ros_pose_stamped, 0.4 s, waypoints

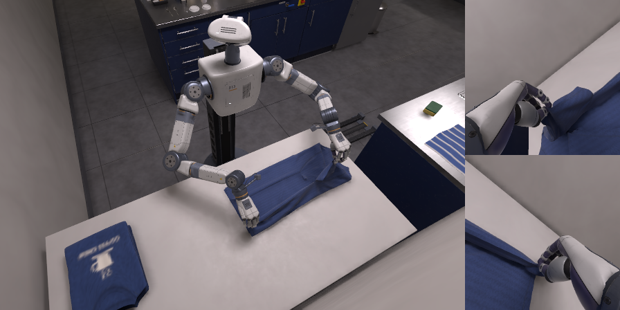R 658 -212 73, 24 0 -97, 97 0 24, 0, tips 13 48 121, 17 57 125, 3 56 124, -12 51 122, -28 53 109. L 608 284 170, 30 -2 -95, -95 7 -30, 0, tips 17 -47 122, 29 -54 125, 3 -54 125, -13 -49 122, -28 -51 109. Base. Camera 996 -490 1183, -52 27 -81, 46 89 0
right_pose: {position: {x: 0.6581, y: -0.2116, z: 0.0730}, orientation: {x: 0.704, y: 0.700, z: 0.085, w: 0.088}}
right_gripper: {position: 0.0000}
right_thumb: {thumb_x: 0.0130, thumb_y: 0.0484, thumb_z: 0.1207}
right_index: {index_x: 0.0175, index_y: 0.0573, index_z: 0.1254}
right_middle: {middle_x: 0.0026, middle_y: 0.0556, middle_z: 0.1245}
right_ring: {ring_x: -0.0123, ring_y: 0.0509, ring_z: 0.1219}
right_little: {little_x: -0.0275, little_y: 0.0528, little_z: 0.1093}
left_pose: {position: {x: 0.6076, y: 0.2840, z: 0.1696}, orientation: {x: -0.672, y: 0.724, z: -0.113, w: 0.104}}
left_gripper: {position: 0.0000}
left_thumb: {thumb_x: 0.0175, thumb_y: -0.0472, thumb_z: 0.1216}
left_index: {index_x: 0.0294, index_y: -0.0537, index_z: 0.1248}
left_middle: {middle_x: 0.0031, middle_y: -0.0539, middle_z: 0.1250}
left_ring: {ring_x: -0.0128, ring_y: -0.0485, ring_z: 0.1216}
left_little: {little_x: -0.0279, little_y: -0.0515, little_z: 0.1093}
base: {forward: 0.0000, left: 0.0000, turn_left: 0.000}

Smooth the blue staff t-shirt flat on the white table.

right_pose: {position: {x: 0.6397, y: -0.2125, z: 0.0591}, orientation: {x: 0.700, y: 0.696, z: 0.110, w: 0.113}}
right_thumb: {thumb_x: 0.0193, thumb_y: 0.0736, thumb_z: 0.1056}
right_index: {index_x: 0.0201, index_y: 0.0361, index_z: 0.1162}
right_middle: {middle_x: 0.0048, middle_y: 0.0473, middle_z: 0.1209}
right_ring: {ring_x: -0.0123, ring_y: 0.0515, ring_z: 0.1218}
right_little: {little_x: -0.0275, little_y: 0.0527, little_z: 0.1093}
left_pose: {position: {x: 0.5557, y: 0.2841, z: 0.1352}, orientation: {x: -0.676, y: 0.715, z: -0.132, w: 0.122}}
left_thumb: {thumb_x: 0.0204, thumb_y: -0.0746, thumb_z: 0.1055}
left_index: {index_x: 0.0201, index_y: -0.0369, index_z: 0.1168}
left_middle: {middle_x: 0.0043, middle_y: -0.0453, middle_z: 0.1204}
left_ring: {ring_x: -0.0128, ring_y: -0.0490, ring_z: 0.1216}
left_little: {little_x: -0.0278, little_y: -0.0519, little_z: 0.1093}
